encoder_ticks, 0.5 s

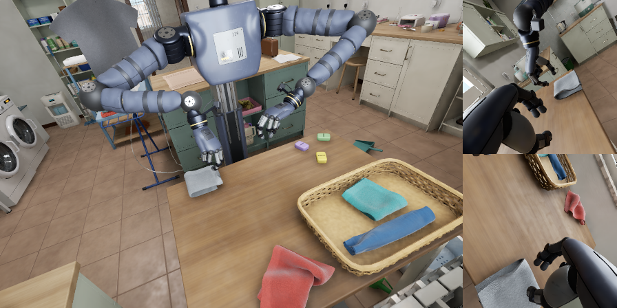R joints 61 64 -90 133 37 -72 51, 390 -229 106, -12 -25 -96, 90 37 -21, 35, tips 15 22 124, 24 72 125, 7 72 125, -10 40 66, -22 39 59. L joints 82 45 -120 120 2 -3 65, 379 2 133, 7 -42 -91, -16 89 -42, 30, tips 15 -25 124, 24 -69 125, 7 -69 125, -10 -40 66, -21 -39 59. Torso joints 817. Base. Camera 1017 -300 584, -78 19 -59, 34 93 -15
2745,2779,1025,3565,2467,1230,2628,35,15,22,124,24,72,125,7,72,125,-10,40,66,-22,39,59,2978,2565,686,3418,2066,2017,2784,30,15,-25,124,24,-69,125,7,-69,125,-10,-40,66,-21,-39,59,817,0,0,2048

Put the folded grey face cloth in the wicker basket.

2700,2815,1069,3566,2441,1221,2816,38,15,20,124,24,73,125,7,73,125,-10,40,66,-21,39,59,2978,2565,685,3418,2066,2017,2784,30,15,-25,124,24,-69,125,7,-69,125,-10,-40,66,-21,-39,59,817,0,0,2048
